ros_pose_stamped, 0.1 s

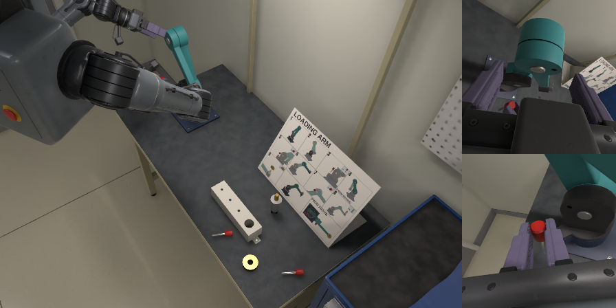R 533 24 234, 84 6 -54, -5 -98 -18, 20. L 603 51 400, 47 -68 -57, -42 -74 53, 94. Base. Camera -414 -753 1264, 56 27 -79, 44 -90 0
right_pose: {position: {x: 0.5327, y: 0.0237, z: 0.2344}, orientation: {x: -0.874, y: 0.065, z: -0.476, w: 0.070}}
right_gripper: {position: 0.0205}
left_pose: {position: {x: 0.6027, y: 0.0511, z: 0.4002}, orientation: {x: 0.878, y: -0.115, z: 0.312, w: 0.344}}
left_gripper: {position: 0.0940}
base: {forward: 0.0000, left: 0.0000, turn_left: 0.000}

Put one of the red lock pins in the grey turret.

right_pose: {position: {x: 0.5526, y: 0.0195, z: 0.2162}, orientation: {x: -0.851, y: 0.023, z: -0.523, w: 0.047}}
right_gripper: {position: 0.0000}
left_pose: {position: {x: 0.6026, y: 0.0512, z: 0.4003}, orientation: {x: 0.878, y: -0.115, z: 0.312, w: 0.345}}
